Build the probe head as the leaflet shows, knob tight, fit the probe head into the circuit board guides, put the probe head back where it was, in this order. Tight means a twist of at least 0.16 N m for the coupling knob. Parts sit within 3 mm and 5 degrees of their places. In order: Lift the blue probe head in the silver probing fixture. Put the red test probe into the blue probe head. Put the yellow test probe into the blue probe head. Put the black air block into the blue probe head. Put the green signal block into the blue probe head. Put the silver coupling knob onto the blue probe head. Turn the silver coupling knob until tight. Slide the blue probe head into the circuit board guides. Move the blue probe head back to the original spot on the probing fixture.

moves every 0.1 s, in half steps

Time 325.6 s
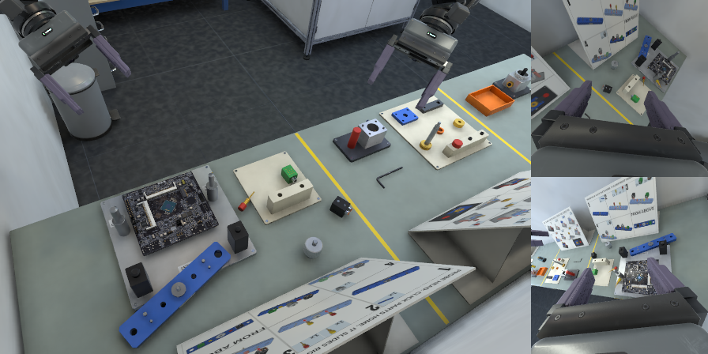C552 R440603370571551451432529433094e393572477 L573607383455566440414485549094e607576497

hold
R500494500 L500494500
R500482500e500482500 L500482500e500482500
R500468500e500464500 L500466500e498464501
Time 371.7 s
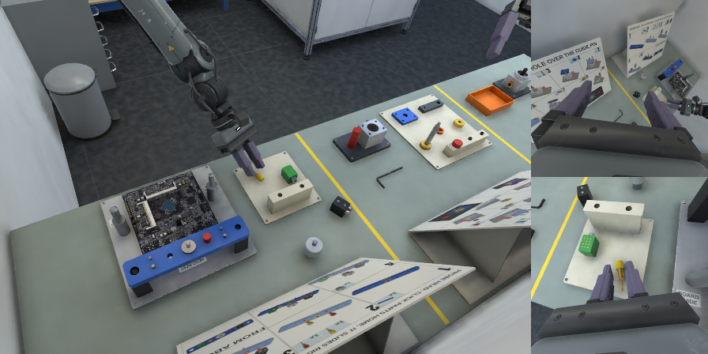C552 R509672386553572455435500424025e432558421 L620585378466566433407485533094e633554495

R503474496511500512500
R506490495520500521500
R510496493528500533500
R510500493535500541500
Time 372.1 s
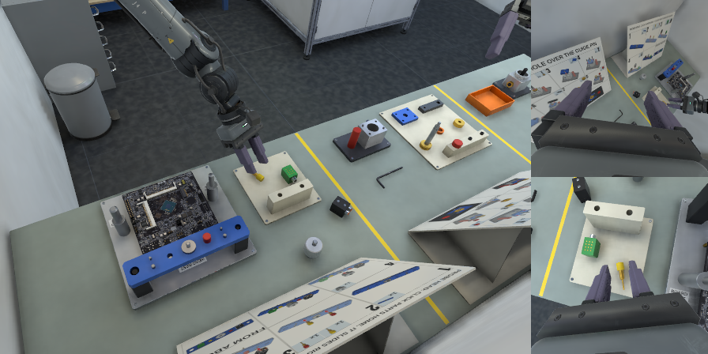C552 R510668385540585466435500424034e428556415 L620585378466566433407485533094e633554495

R512500492538500543500e525518467
R512500492539500545500e545530479
R510498493539500545500e569544494
R508498489538500543500e596554511
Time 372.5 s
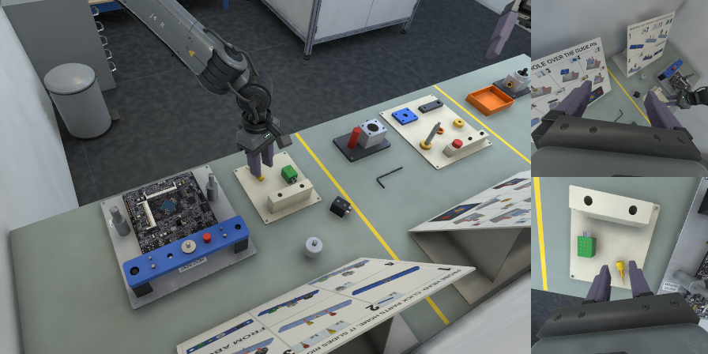C552 R512668383508599493435500424034e438562410 L620585378466566433407485533094e633554495

R505500493533500537500e605552520
R504504500526500529500
R502510504515500517500
R501512502
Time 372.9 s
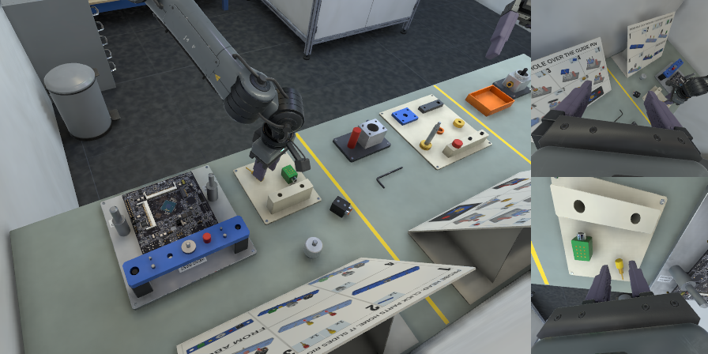C552 R513669382487599511435500424034e455570413 L620585378466566433407486533094e633554495

R499512503
R501508502
R503504501
R500502500
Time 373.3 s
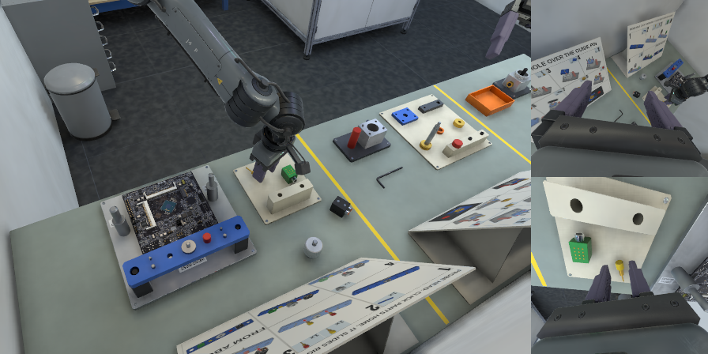C552 R513670382487598511435500424034e456570412 L620585378466566433407485533094e633554495

hold
hold
R502512499499502498500
R502524499498502496500
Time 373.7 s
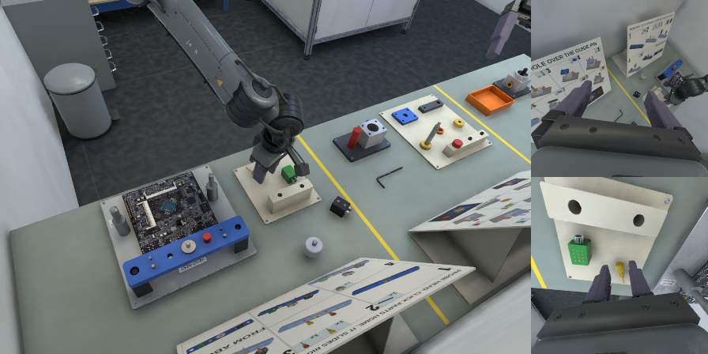C552 R513672382488599511434500425034e456570411 L620585378466566433407485533094e633554495

R500528500
R498528501
R500520500
R500510500
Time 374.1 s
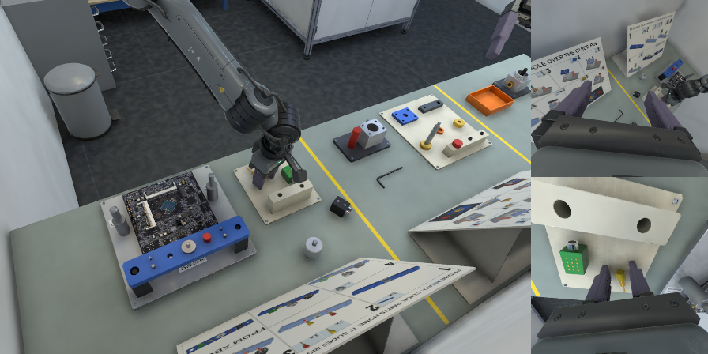C552 R513677382488599511434500425034e457570408 L620585378466566433407485533094e633554495

R500504500
hold
hold
R500500500500500500466
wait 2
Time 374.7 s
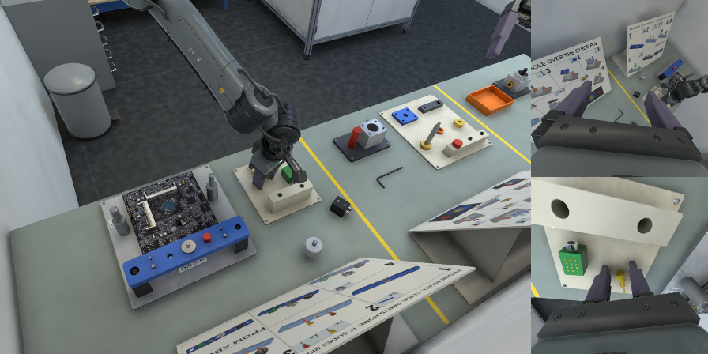C552 R513678382488599511434500425034e457570408 L620585378466566433407485533094e633554495

hold
hold
hold
hold
hold
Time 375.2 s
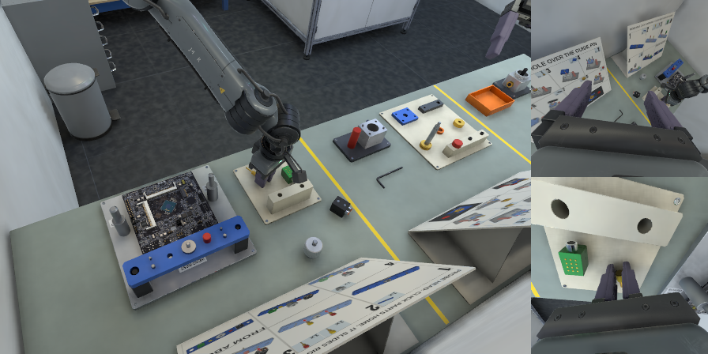C552 R513678382488599511434500425015e457570408 L620585378466566433407485533094e633554495

R500494500
R500486500
R498478501
R499470498497502499500
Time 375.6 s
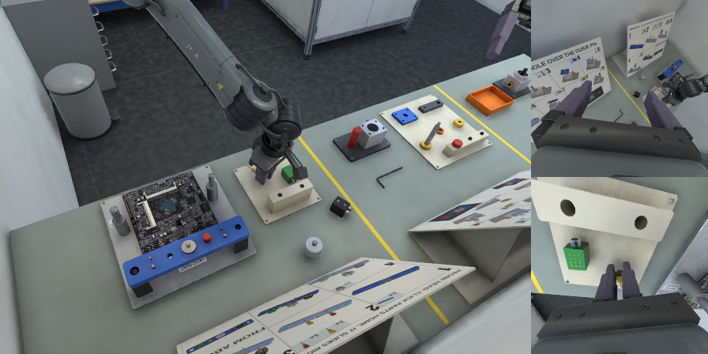C552 R513674382489599510434500425015e456570409 L620585378466566433407485533094e633554495

R494456489487504493500
R487444475475506486500e421470505
R473434456463508481500e391446480
R462430439455510474500e376424452
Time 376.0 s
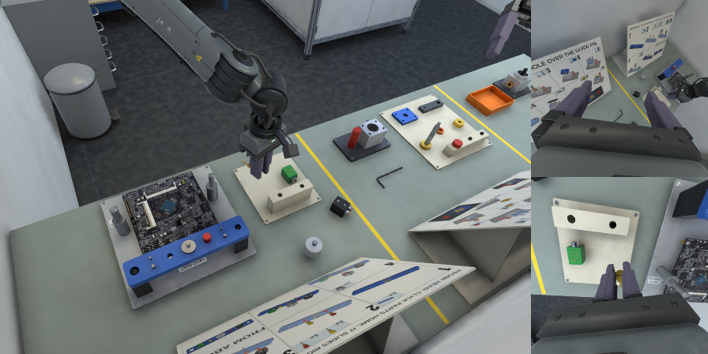C552 R509661374500599489429492430015e440563409 L620585378466566433407485533094e633554495

R452436426455510469500e387414443
R445446420454510468500e412418456
R442454413451512467500e434430473
R438458411451512467500e452446491
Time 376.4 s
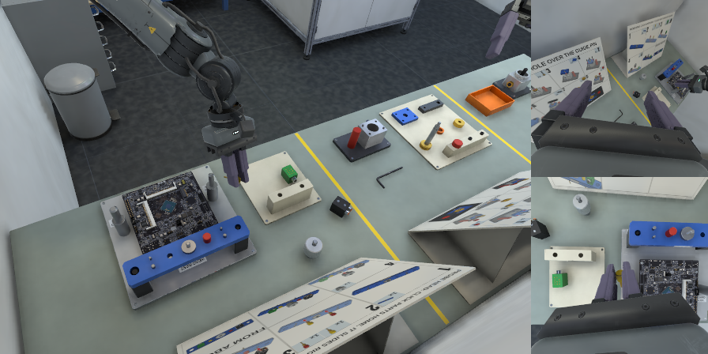C552 R497649357521587455421488440015e420546399 L620585378466566433407485533094e633554495

R435462410453510466500e466462504
R432466409453508466500e480478513
R432470409453508466500
R430472408454508463500
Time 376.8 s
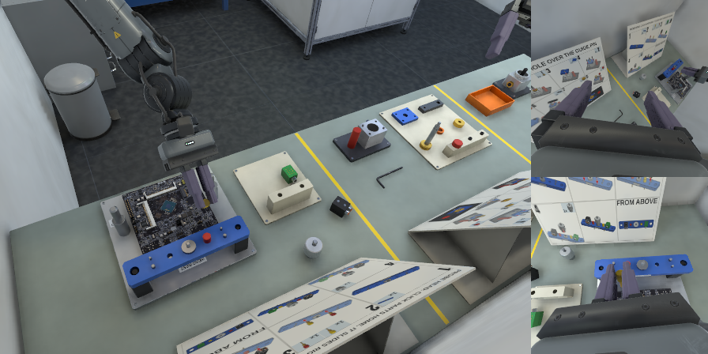C552 R483642337537558428415491449015e415540401 L620585378466566433407485533094e633554495

R431478410456506462500
R431484414457504464500
R446498435462504470500
R465510459472504476500
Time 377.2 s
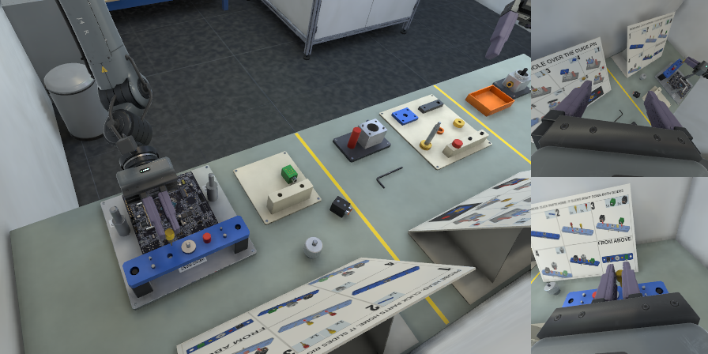C552 R470639320546524414412499453015e423551406 L620585378466566433407485533094e633554495

R485516483486502487500
R495514496
R497510499
R500508500500500500500
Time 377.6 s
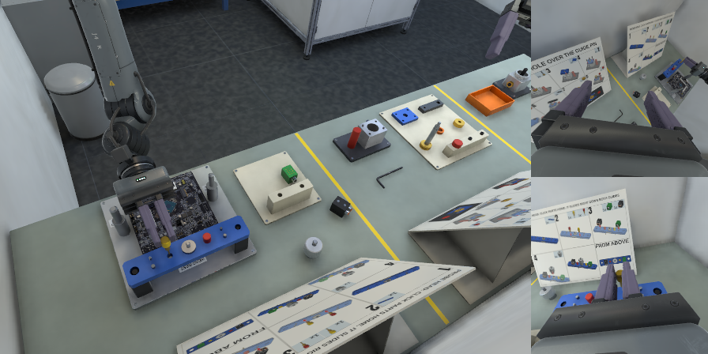C552 R469642319546519413412500453015e431557407 L620585378466566433407485533094e633554495

hold
R499502498
hold
hold
hold
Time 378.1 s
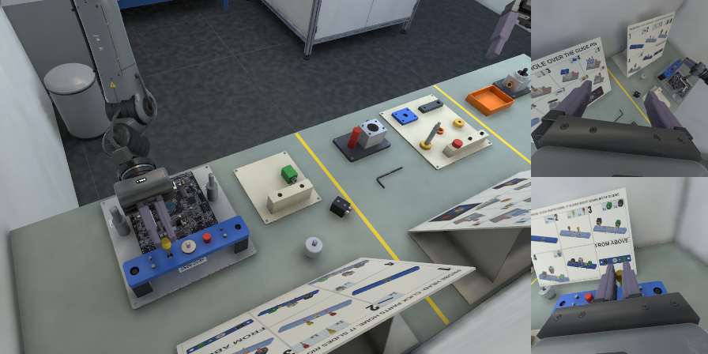C552 R468643319546519413412500453015e432558407 L620585378466566433407485533094e633554495

hold
R498502501
R498504501497500499500
R498508501
R501510502
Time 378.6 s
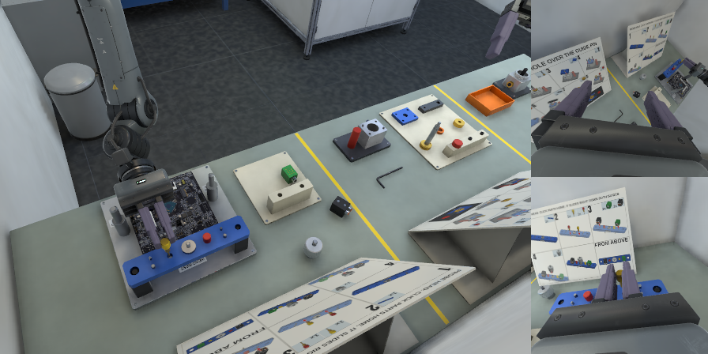C552 R468644319546517413412500453015e434559407 L620585378466566433407485533094e633554495

R500510500
R500512500
R500512500
R502512499
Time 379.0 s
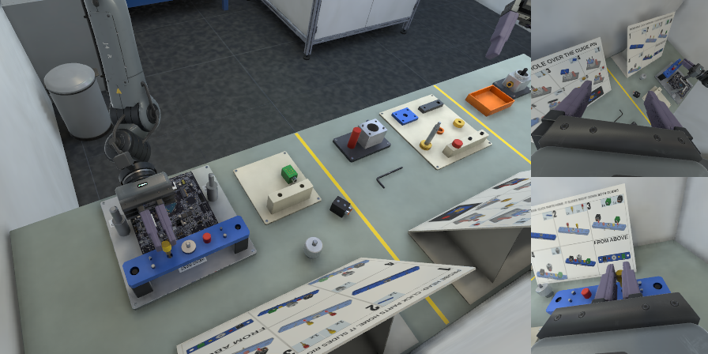C552 R468646319546517413412500453015e437561407 L620585378466566433407485533094e633554495

R500510500
R500510500
R500512500
R499512498
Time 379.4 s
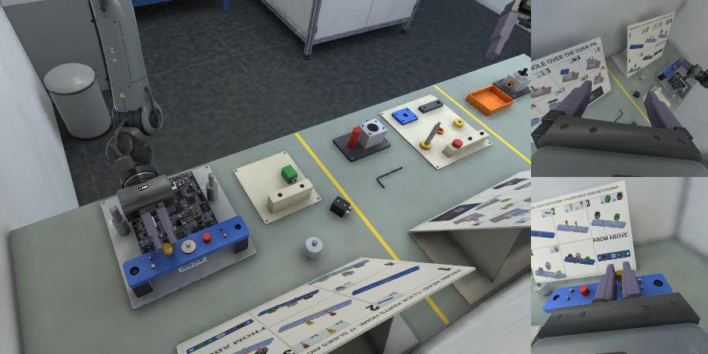C552 R468649319546517413412500453015e441563407 L620585378466566433407485533094e633554495

R500514500
R500514500
R500512500
R500514500e510506502
